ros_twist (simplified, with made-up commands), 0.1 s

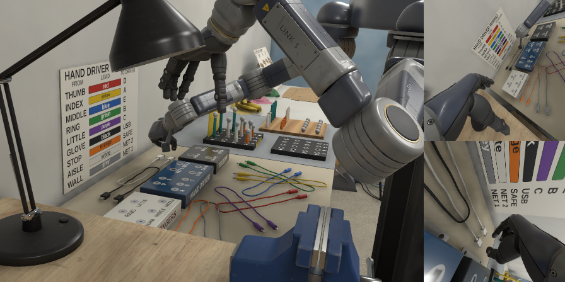R 503 -441 57, -36 -61 -71, 87 -50 0, 13, tips 15 27 124, 15 66 125, 6 44 74, -10 40 66, -21 39 60. L 480 167 338, 5 2 -100, -59 81 -2, 96, tips 15 12 123, 21 -106 124, 4 -106 125, -13 -107 122, -28 -104 102. Base. Camera 578 980 500, -15 -95 -28, -99 14 6

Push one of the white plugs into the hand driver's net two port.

right_twist: {linear: {x: -0.010, y: -0.018, z: -0.034}, angular: {x: 0.00, y: -0.04, z: -0.04}}
right_gripper: {position: 0.012}
right_thumb: {thumb_x: 0.000, thumb_y: 0.000, thumb_z: 0.000}
right_index: {index_x: 0.000, index_y: 0.000, index_z: 0.000}
right_middle: {middle_x: 0.000, middle_y: 0.000, middle_z: 0.000}
right_ring: {ring_x: 0.000, ring_y: 0.000, ring_z: 0.000}
right_little: {little_x: 0.000, little_y: 0.000, little_z: 0.000}
left_twist: {linear: {x: 0.000, y: 0.000, z: 0.000}, angular: {x: 0.00, y: 0.00, z: 0.00}}
left_gripper: {position: 0.096}
left_thumb: {thumb_x: 0.000, thumb_y: 0.000, thumb_z: 0.000}
left_index: {index_x: 0.000, index_y: 0.000, index_z: 0.000}
left_middle: {middle_x: 0.000, middle_y: 0.000, middle_z: 0.000}
left_ring: {ring_x: 0.000, ring_y: 0.000, ring_z: 0.000}
left_little: {little_x: 0.000, little_y: 0.000, little_z: 0.000}
cmd_vel: {linear: {x: 0.000, y: 0.000}, angular: {z: 0.00}}
